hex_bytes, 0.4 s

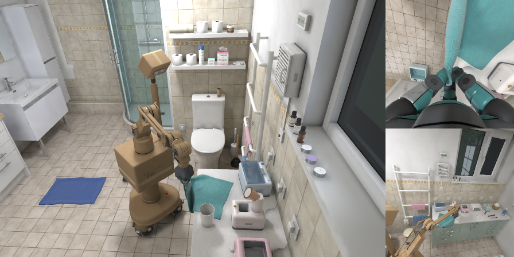R -80 971 992, 0 100 0, 93 0 -38, 2, tips 0 -10 119, 12 7 121, -10 6 120. Camera 1164, -2 54 84, 100 4 0

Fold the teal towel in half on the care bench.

83D842811800800800EE1800800800800800800800800800
